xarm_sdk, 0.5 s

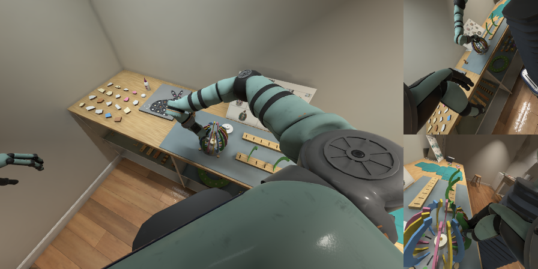R 386 -207 164, 9 -42 -90, -98 -20 0, 1, tips 13 32 105, 18 44 106, 3 46 105. L 383 367 334, 0 -2 -100, -34 94 -2, 46, tips 12 -10 104, 18 -69 106, 3 -69 106. Base. Head -25 55. Camera 59 -29 711, 52 -24 -82, -42 -91 0
right.set_servo_cartesian([386.1, -207.5, 164.5, -179.9, -25.3, -78.6])
right.set_gripper_position(9)
right.move_thumb(12.7, 31.6, 105.0)
right.move_index(17.6, 43.8, 106.0)
right.move_middle(3.0, 46.2, 104.9)
left.set_servo_cartesian([382.9, 366.8, 334.2, -179.0, -0.2, -160.0])
left.set_gripper_position(486)
left.move_thumb(12.4, -10.1, 104.5)
left.move_index(17.8, -68.7, 105.7)
left.move_middle(2.9, -68.8, 105.5)
base.move(0.0, 0.0, 0.0)
head.move(-25.1, 54.9)

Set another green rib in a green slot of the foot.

right.set_servo_cartesian([385.4, -207.3, 157.5, -179.9, -25.2, -78.6])
right.set_gripper_position(0)
right.move_thumb(13.7, 36.6, 104.0)
right.move_index(17.4, 41.5, 106.0)
right.move_middle(3.1, 44.6, 104.2)
left.set_servo_cartesian([382.9, 367.1, 334.1, -179.0, -0.2, -160.0])
left.set_gripper_position(488)
left.move_thumb(12.6, -9.6, 104.4)
left.move_index(17.7, -68.9, 105.7)
left.move_middle(3.0, -68.9, 105.5)
